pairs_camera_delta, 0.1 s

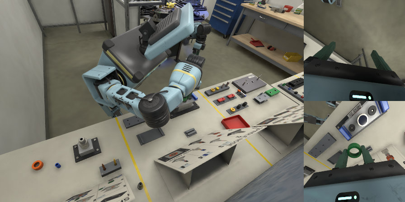R 175 -24 801, -9 71 70, 99 3 10, 40. L 334 -341 1134, -8 68 73, 52 -59 62, 110. Base. Camera 734, 8 -68 -73

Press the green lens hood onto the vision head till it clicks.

R: position x=+27 y=-30 z=+34 rotation rx=-0.3 ry=-0.2 rz=-0.4 grip=-39 | L: position x=+0 y=+0 z=+0 rotation rx=-0.1 ry=+0.0 rz=+0.0 | base forward=+0 left=+0 turn_left=+0.0
